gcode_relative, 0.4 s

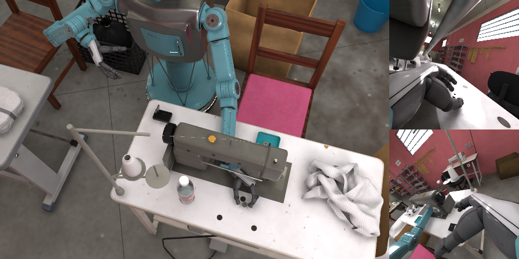R 437 -61 1027, -24 89 -40, 96 16 -22, 96, tips 15 -12 123, 21 106 124, 4 106 125. L 779 554 779, 89 14 -43, 1 -96 -30, 34, tips 13 -27 124, 21 -81 126, 4 -70 125. Camera 1163 513 2204, -40 -15 -90, -30 95 -3

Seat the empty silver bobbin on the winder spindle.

T2 G91 G1 X-0.3 Y0.0 Z-3.2 A-0.8 B0.0 C0.5 S35.0
T2 M100 (thumb) 0.7 0.4 0.9
